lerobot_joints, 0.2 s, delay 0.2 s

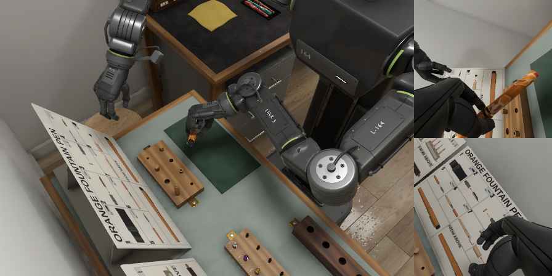R joints 119 52 -124 98 90 -43 27, 590 -237 223, 0 0 -100, 94 34 0, 29, tips 12 18 104, 20 60 105, 5 60 105, -8 34 55, -18 33 50. L joints 73 8 -98 112 10 -81 52, 455 -125 123, 56 13 -82, -56 79 -26, 4, tips 13 -28 104, 13 -49 105, 6 -38 52, -9 -36 47, -18 -35 43. Torso joints 750. Base. Camera 791 344 917, -37 -45 -81, -78 63 0
{"right_j1.pos": 118.6, "right_j2.pos": 52.4, "right_j3.pos": -123.7, "right_j4.pos": 97.9, "right_j5.pos": 89.5, "right_j6.pos": -43.3, "right_j7.pos": 27.0, "right_grip.pos": 36, "right_thumb_x.pos": 12.4, "right_thumb_y.pos": 18.3, "right_thumb_z.pos": 103.9, "right_index_x.pos": 19.7, "right_index_y.pos": 60.5, "right_index_z.pos": 105.1, "right_middle_x.pos": 5.1, "right_middle_y.pos": 60.0, "right_middle_z.pos": 104.9, "right_ring_x.pos": -8.1, "right_ring_y.pos": 34.1, "right_ring_z.pos": 55.3, "right_little_x.pos": -17.9, "right_little_y.pos": 32.5, "right_little_z.pos": 50.0, "left_j1.pos": 72.7, "left_j2.pos": 7.7, "left_j3.pos": -98.2, "left_j4.pos": 112.4, "left_j5.pos": 9.9, "left_j6.pos": -81.0, "left_j7.pos": 51.9, "left_grip.pos": 4, "left_thumb_x.pos": 12.9, "left_thumb_y.pos": -27.6, "left_thumb_z.pos": 104.2, "left_index_x.pos": 13.2, "left_index_y.pos": -49.5, "left_index_z.pos": 105.1, "left_middle_x.pos": 5.7, "left_middle_y.pos": -38.1, "left_middle_z.pos": 52.4, "left_ring_x.pos": -8.8, "left_ring_y.pos": -35.6, "left_ring_z.pos": 47.1, "left_little_x.pos": -18.2, "left_little_y.pos": -34.5, "left_little_z.pos": 42.8, "t1.pos": 750.3, "forward.pos": 0.0, "left.pos": 0.0, "turn_left.pos": 0.0}

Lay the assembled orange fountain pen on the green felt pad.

{"right_j1.pos": 118.9, "right_j2.pos": 52.4, "right_j3.pos": -123.6, "right_j4.pos": 97.9, "right_j5.pos": 89.8, "right_j6.pos": -43.6, "right_j7.pos": 26.9, "right_grip.pos": 36, "right_thumb_x.pos": 12.2, "right_thumb_y.pos": 19.1, "right_thumb_z.pos": 103.9, "right_index_x.pos": 20.0, "right_index_y.pos": 60.4, "right_index_z.pos": 105.1, "right_middle_x.pos": 5.0, "right_middle_y.pos": 60.1, "right_middle_z.pos": 104.8, "right_ring_x.pos": -8.2, "right_ring_y.pos": 34.2, "right_ring_z.pos": 54.9, "right_little_x.pos": -17.8, "right_little_y.pos": 32.5, "right_little_z.pos": 50.0, "left_j1.pos": 86.8, "left_j2.pos": 3.4, "left_j3.pos": -106.0, "left_j4.pos": 113.0, "left_j5.pos": 33.6, "left_j6.pos": -82.4, "left_j7.pos": 84.8, "left_grip.pos": 0, "left_thumb_x.pos": 13.5, "left_thumb_y.pos": -34.8, "left_thumb_z.pos": 101.7, "left_index_x.pos": 14.8, "left_index_y.pos": -41.4, "left_index_z.pos": 101.9, "left_middle_x.pos": 5.7, "left_middle_y.pos": -38.1, "left_middle_z.pos": 52.3, "left_ring_x.pos": -8.5, "left_ring_y.pos": -35.4, "left_ring_z.pos": 47.4, "left_little_x.pos": -17.9, "left_little_y.pos": -34.5, "left_little_z.pos": 42.6, "t1.pos": 747.8, "forward.pos": 0.0, "left.pos": 0.0, "turn_left.pos": 0.0}
